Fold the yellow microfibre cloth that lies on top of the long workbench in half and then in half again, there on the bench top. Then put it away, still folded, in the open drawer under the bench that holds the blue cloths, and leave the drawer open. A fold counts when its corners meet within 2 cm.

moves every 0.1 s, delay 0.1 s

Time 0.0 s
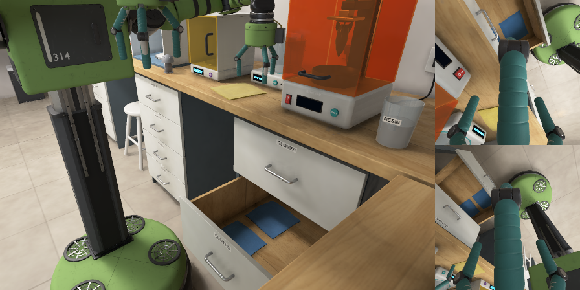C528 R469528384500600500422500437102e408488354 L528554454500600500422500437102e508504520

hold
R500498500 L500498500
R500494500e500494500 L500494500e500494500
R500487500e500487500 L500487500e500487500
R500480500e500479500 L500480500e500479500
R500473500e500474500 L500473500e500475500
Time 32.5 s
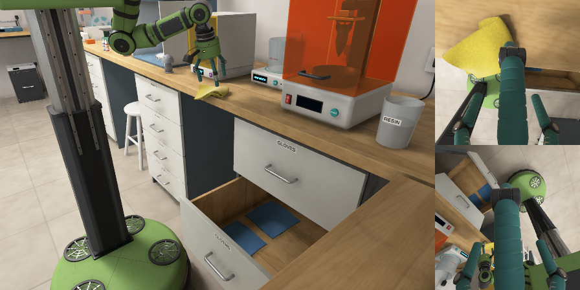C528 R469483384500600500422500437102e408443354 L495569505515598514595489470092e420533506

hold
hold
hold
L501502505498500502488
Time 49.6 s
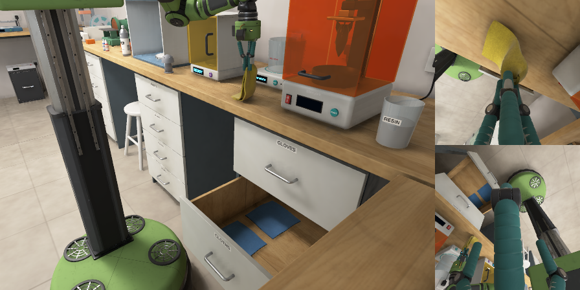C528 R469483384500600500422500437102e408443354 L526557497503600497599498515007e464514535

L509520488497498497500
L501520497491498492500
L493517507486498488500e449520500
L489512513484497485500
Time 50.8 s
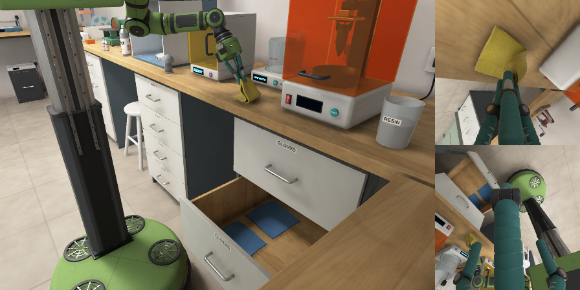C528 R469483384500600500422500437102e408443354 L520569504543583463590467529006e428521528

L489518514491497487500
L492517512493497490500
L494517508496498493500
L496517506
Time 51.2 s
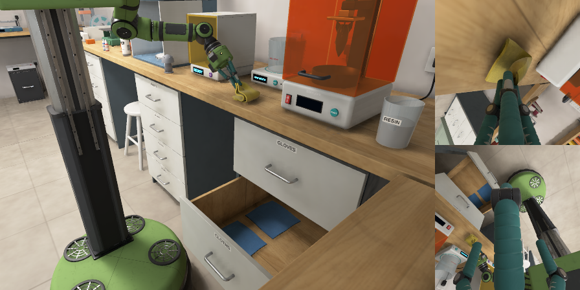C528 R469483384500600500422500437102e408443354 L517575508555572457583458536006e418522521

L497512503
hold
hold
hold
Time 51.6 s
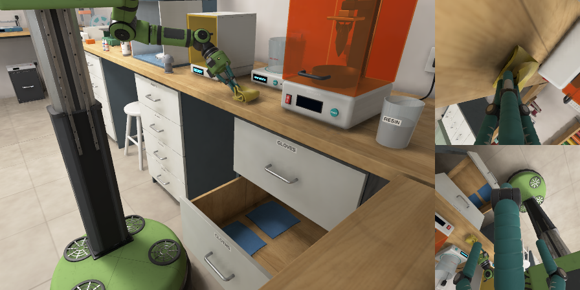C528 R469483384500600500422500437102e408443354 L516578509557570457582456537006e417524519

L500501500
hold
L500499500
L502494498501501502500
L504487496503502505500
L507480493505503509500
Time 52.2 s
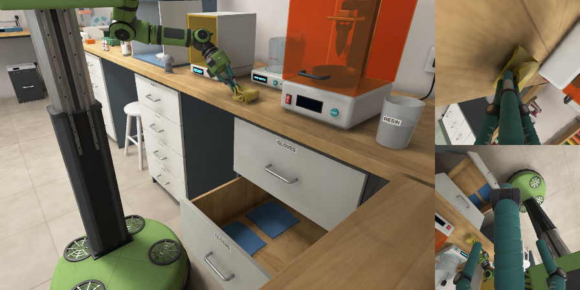C528 R469483384500600500422500437102e408443354 L516578509556571457582457536006e417523519

L509476489508503512500
L511475486510503515500
L513476483513503516500
L515479480514503518500
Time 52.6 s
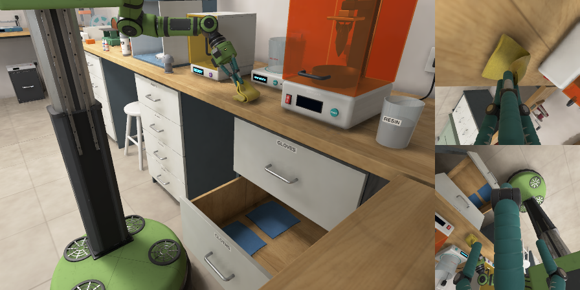C528 R469483384500600500422500437102e408443354 L519571506545581461589465530006e422521525

L517483478515502518500
L518487477515502518500
L518490478514501516500
L516495481511501512500
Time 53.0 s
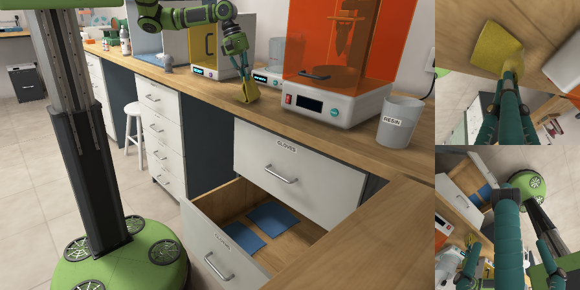C528 R469483384500600500422500437102e408443354 L524566499527593474595479523006e439519533

L512500485507500507500
L504504494499499499500
L497506504492499491500
L490508512487498486500
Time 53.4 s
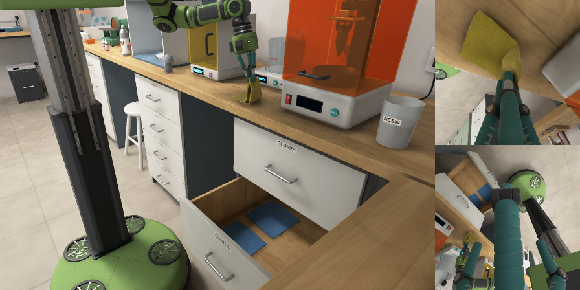C528 R469483384500600500422500437102e408443354 L528566495521596480596484522006e453518533

L487510517485498482500
L486511518485498481500
L487513518486498481500
L487516518487497482500
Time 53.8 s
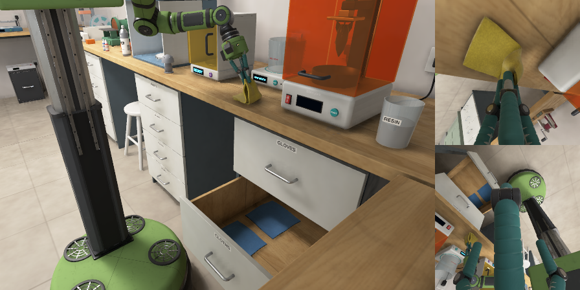C528 R469483384500600500422500437102e408443354 L524569499538586466592471527006e436521530

L488518517488497483500
L489518515490497486500
L491516512493497489500e479503487
L494516509496498493500
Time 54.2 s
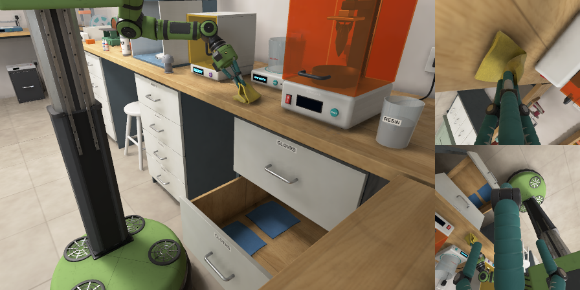C528 R469483384500600500422500437102e408443354 L520574504553573457585459534006e422522524

L496516506498499496500
L497512504499499498500
hold
L499503500
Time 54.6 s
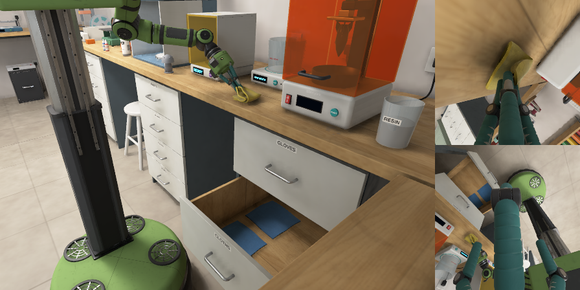C528 R469483384500600500422500437102e408443354 L519578506557569456582456537006e419523521

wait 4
L501501500
hold
hold
hold
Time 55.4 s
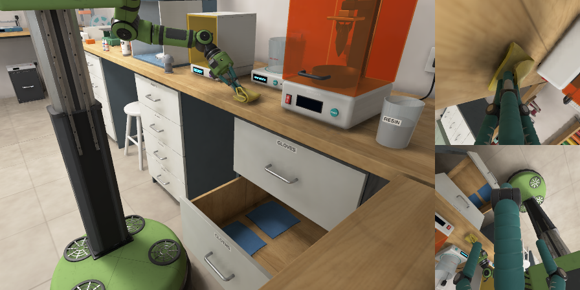C528 R469483384500600500422500437102e408443354 L519579506557569456582456537006e419523521

L501503499
L501504499
L500506499
L500506500500501501506
L499505500503501505500
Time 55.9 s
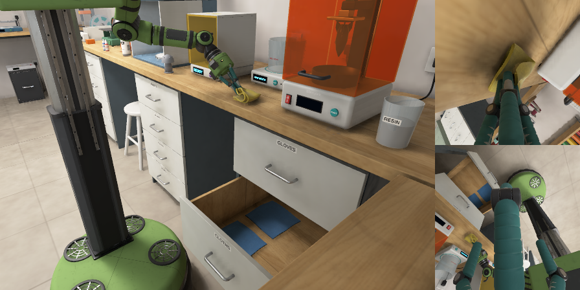C528 R469483384500600500422500437102e408443354 L519580506557569456582455537007e419524521

L499503501507501510500
L498502501511501515500
L498502503514500519506
L497502503516500520500
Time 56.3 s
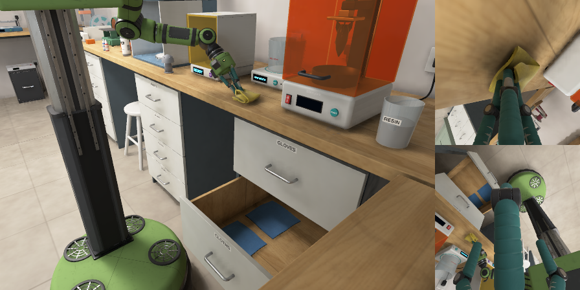C528 R469483384500600500422500437102e408443354 L519580506550577460586462533014e421523523

L497502504517500521507
L497502505517500520500
L496501505517499520508
L496500506517499520500
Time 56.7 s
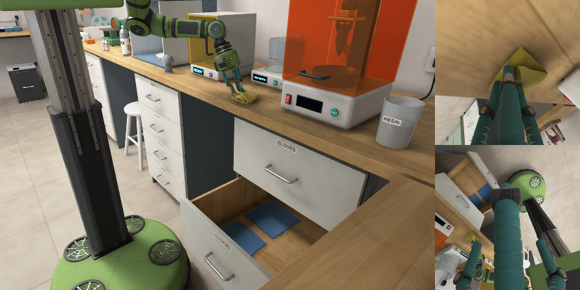C528 R469483384500600500422500437102e408443354 L518581507533590472593474528024e430521529

L496499505517499520511
L496499506516500519500
L496498506514500517511
L495499507512500514500
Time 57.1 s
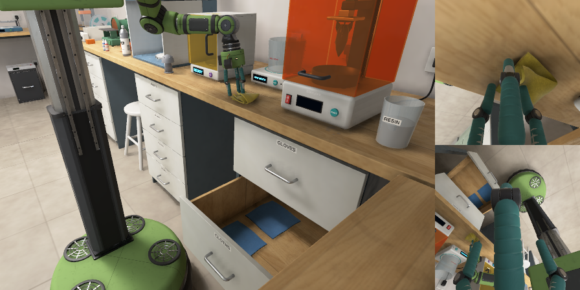C528 R469483384500600500422500437102e408443354 L516580508511599491596491525047e441519533

L496499506509500511503
L496500506506500508500
L497500504
L497495503
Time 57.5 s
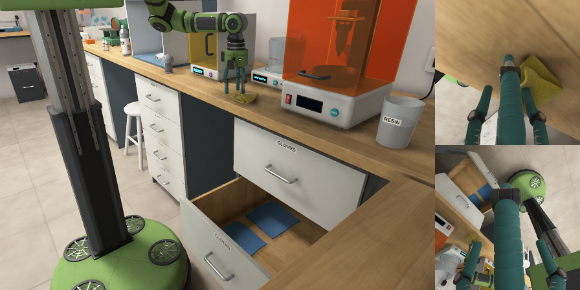C528 R469483384500600500422500437102e408443354 L515580510500600500597500525056e449518534

L498488501501500501500
L498481500
L499479497501502500506
L500481493501506499500
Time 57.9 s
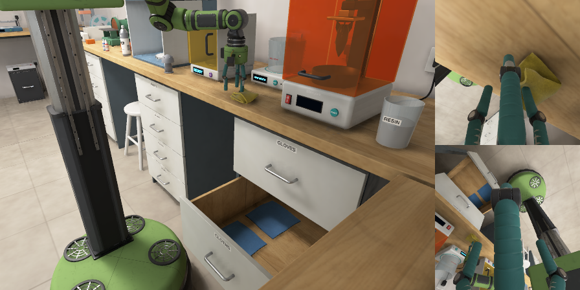C528 R469483384500600500422500437102e408443354 L515576510499600501597501525056e450517535

L500487489502511498509e506491506
L499492485503516498500
L499495481504520497507
L498497479504522497500
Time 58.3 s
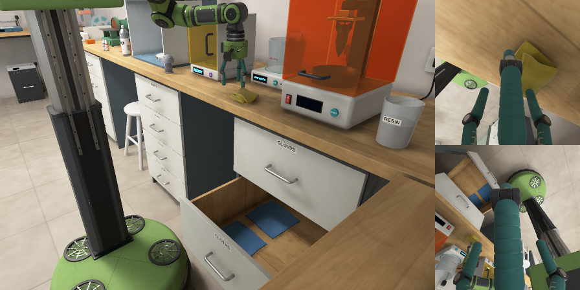C528 R469483384500600500422500437102e408443354 L515572508501600503599499516070e451515536

L499497477503523497508
L499497477503523497500
L499497477503522497505
L499497479503521497500
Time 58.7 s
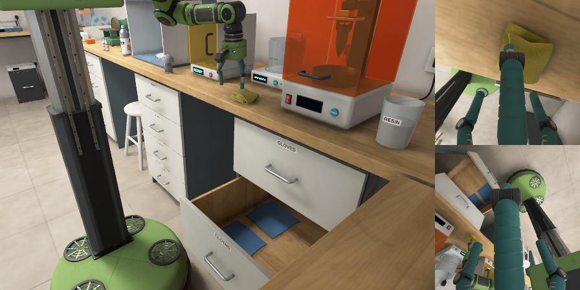C528 R469483384500600500422500437102e408443354 L514571500505600506599495488087e454513537

L499497482503518497500
L499498486502514497500
L499499490502510498500
hold
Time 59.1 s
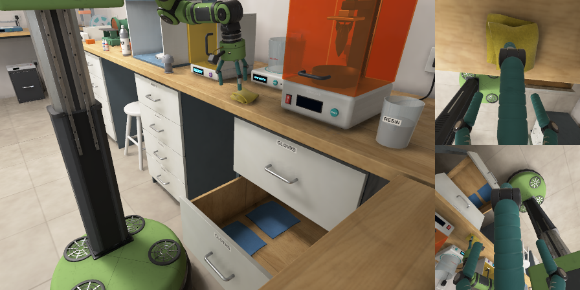C528 R469483384500600500422500437102e408443354 L514570494510599508595493470090e458512538

L500500497500503500503
L500500499500501500503
hold
hold
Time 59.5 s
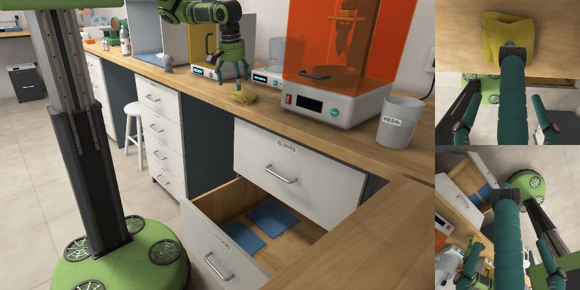C528 R469483384500600500422500437102e408443354 L514570493511599509594493466093e458512538

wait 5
L500499500
hold
hold
hold
L501500502500500498496
L503501504501499495490
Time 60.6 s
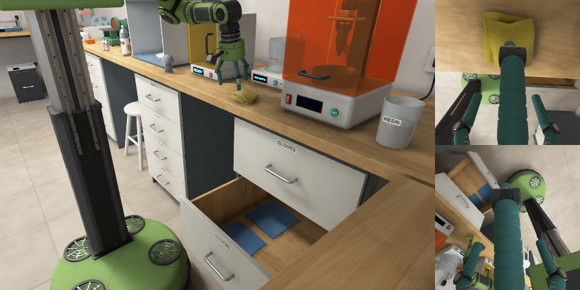C528 R469483384500600500422500437102e408443354 L514570493511599509594493466093e458512538

L505501508502498490500
L507502511504497486492
L508502514505496482500
L510502515505495480492e466510495
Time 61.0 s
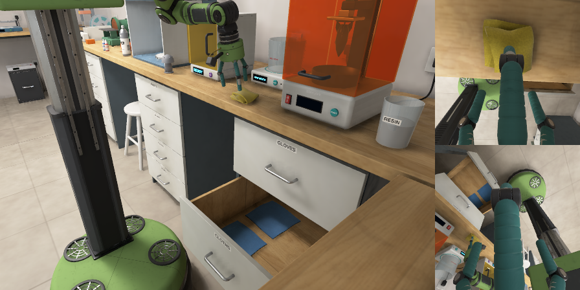C528 R469483384500600500422500437102e408443354 L515570495519598511593486467075e455512538

L511502517505495479500e462512493
L511502516505495478495e463511491
L510502514505496480500
L507503511505497483500
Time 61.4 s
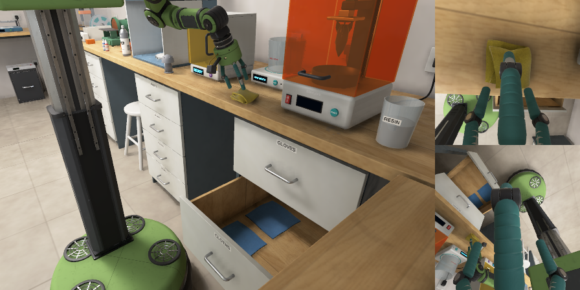C528 R469483384500600500422500437102e408443354 L518571500536592517591470471064e445515537

L506505509504498488500
L504509507502498492500
L503513504501499496500
L501515501
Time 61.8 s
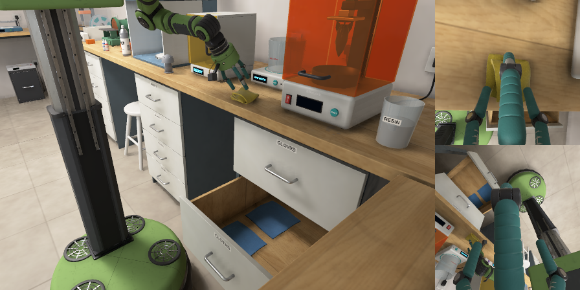C528 R469483384500600500422500437102e408443354 L520572503551583523585456472062e438516535

L500516500
L500515500
L499511500
L499506500500500500493
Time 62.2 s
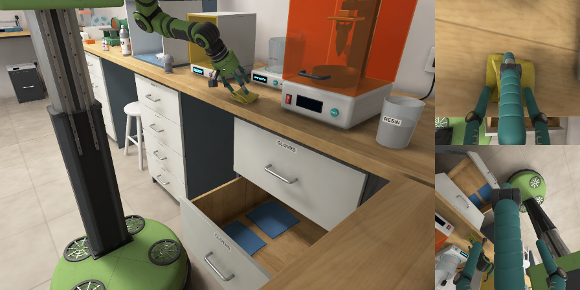C528 R469483384500600500422500437102e408443354 L521576504552582524584454472062e437518533

L498503500500499498500
L497502501501498496492
L496501502501498494500e488502496
L496501502502497492494e486503494
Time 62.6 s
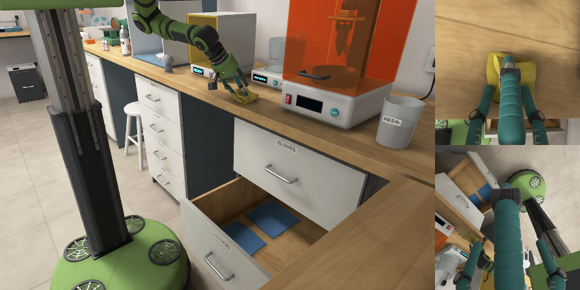C528 R469483384500600500422500437102e408443354 L520578504553581525584453473050e435519532

L495501502502496491500
L495501502502496491500
L496501501502497494500
L497500501
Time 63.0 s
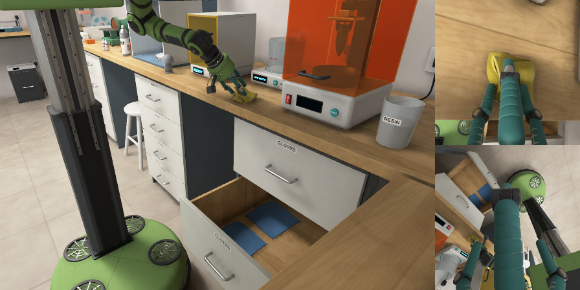C528 R469483384500600500422500437102e408443354 L519578504559575528580446475044e431520529

L498493501
L498486501
L498479501
L498478498499501502509
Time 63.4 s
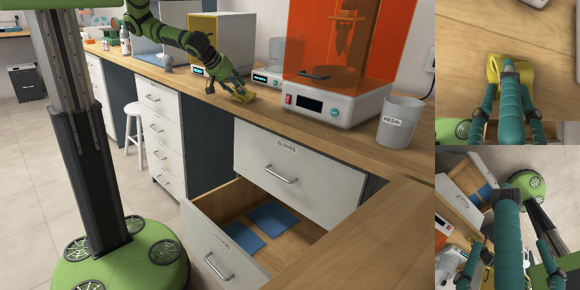C528 R469483384500600500422500437102e408443354 L518577505561573530579444475044e428520529

L498483496498502506500
L497490493497504512517e520491513
L497497490496505517500e528492514
L495501487495506520510e534493513
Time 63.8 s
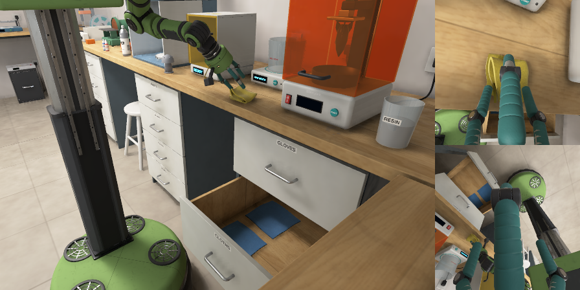C528 R469483384500600500422500437102e408443354 L517571504558577528581448475062e430518531

L494503485495507522500
L493503484494507523511
L493502484495507523500
L493502484495507523508
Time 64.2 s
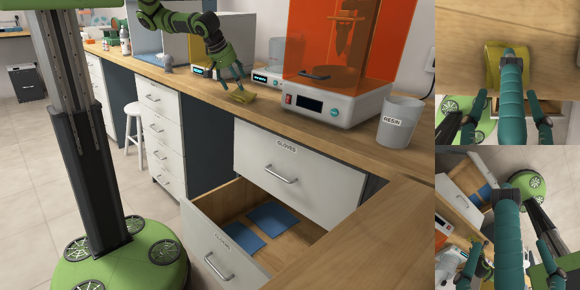C528 R469483384500600500422500437102e408443354 L516572500541589519589465471081e440516535

L494502485495507522500
L495502486495506519503
L496501490496505515500
L497501493497503511500
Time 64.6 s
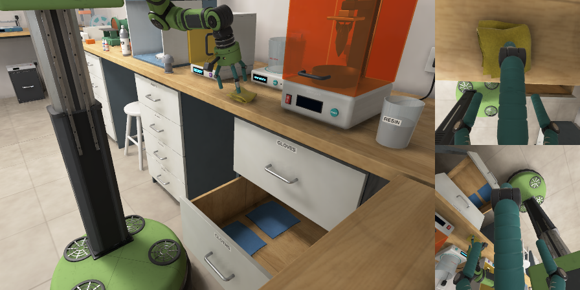C528 R469483384500600500422500437102e408443354 L514572495520597512593485466092e451516535

L498500496
hold
hold
hold
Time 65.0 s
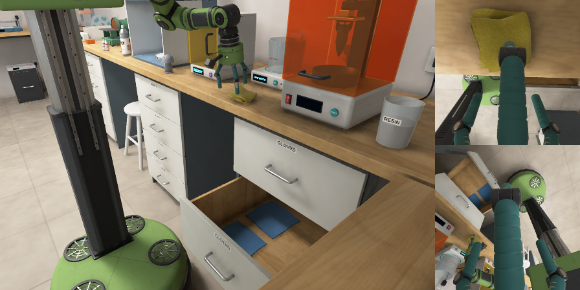C528 R469483384500600500422500437102e408443354 L513572493511599509593493464092e455517535

L500500501499498500496
L500500503499495499489e495499501
L500500506497491497500
L500500509496487496490
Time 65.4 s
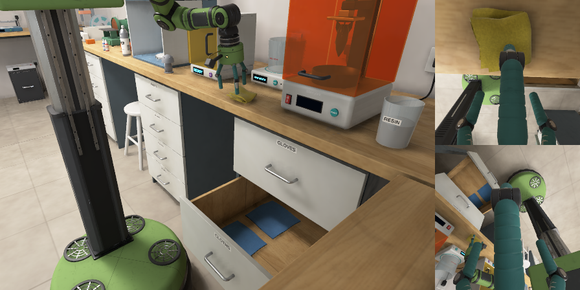C528 R469483384500600500422500437102e408443354 L513572493511599508593493465081e454517535

L501500511495483495500
L501500513494480494488
L501500513494478494500
L501500514494477494489
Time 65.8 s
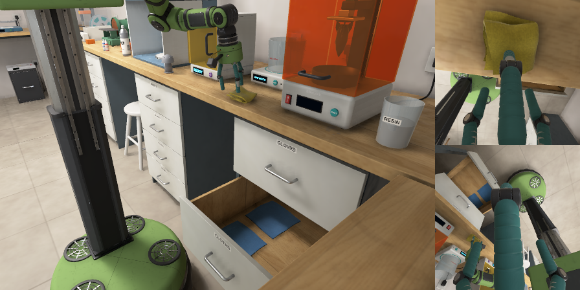C528 R469483384500600500422500437102e408443354 L513572496514599505597487481061e448518534

L501499514494477494500e475507493
L501499514493477493489e475506492
L501499514493477493500
L501500515493477493489
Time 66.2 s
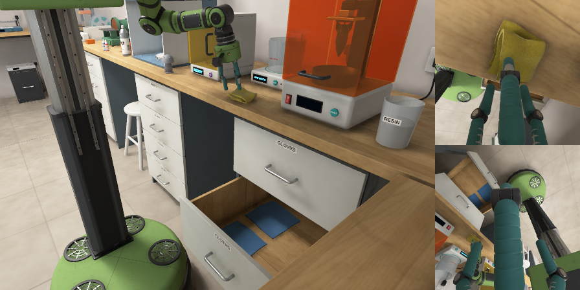C528 R469483384500600500422500437102e408443354 L513572500520598503598480507040e440520531

L501500515494477494500
L502500514494477494491
L501500513494479494500
L501502511495481495500
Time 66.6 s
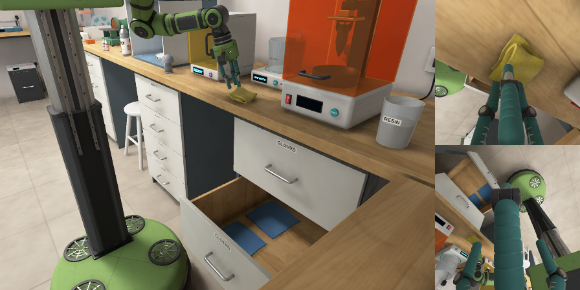C528 R469483384500600500422500437102e408443354 L514572505527596502591474532021e433523528

L500505509496486496500
L500510506498491497500
L500515504
L500518502e496502496
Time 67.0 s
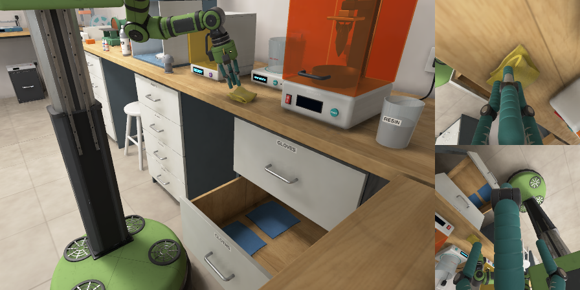C528 R469483384500600500422500437102e408443354 L514573508531595502583472549021e429525523

L500519500
L500519500
L500514500
L500508500500499500503
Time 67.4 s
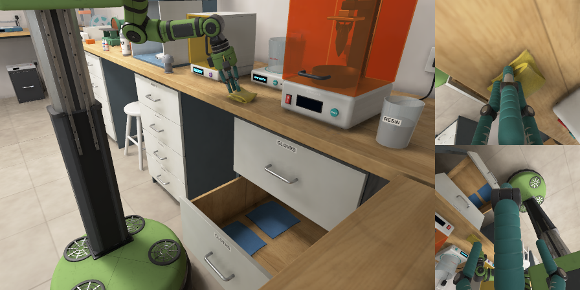C528 R469483384500600500422500437102e408443354 L514579508532595502582471550021e427526522

L500503501499492502500
L500503502499485504505
L501503504499480505500
L501503504499478505504
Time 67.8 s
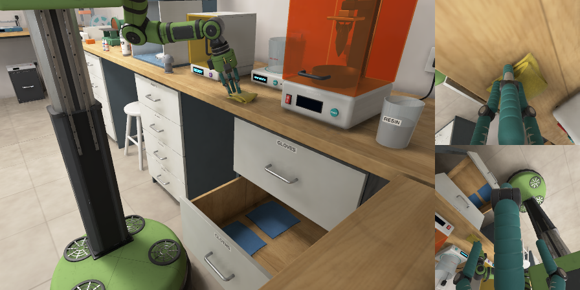C528 R468483384500600500422500437102e408443354 L514580509530595504579473555027e428528520

L501502505499479505500
L500502505499481505500
Le509505495
L500501503
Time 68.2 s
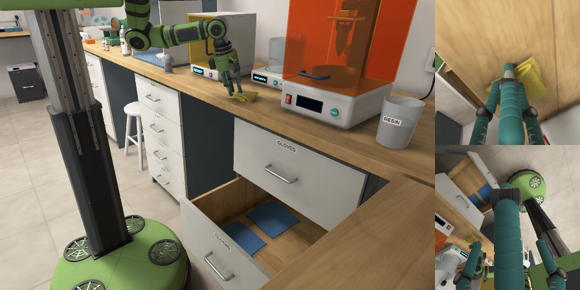C528 R469483384500600500422500437102e408443354 L514580510524597508566477571030e431532516

L500495502
L500487502
L499479501
L499476499501500500505
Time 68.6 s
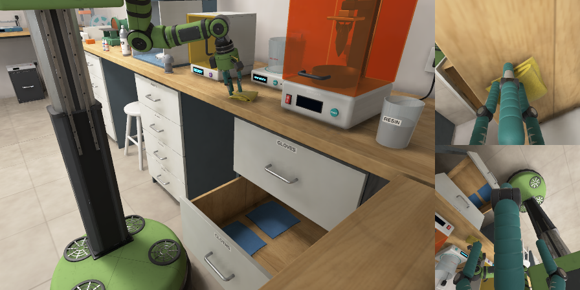C528 R469483384500600500422500437102e408443354 L514579510522597509562479575031e433532516

L499480497501505501500
L499487495502511502509
L499493493503517503500e507491515
L499497492503521504507
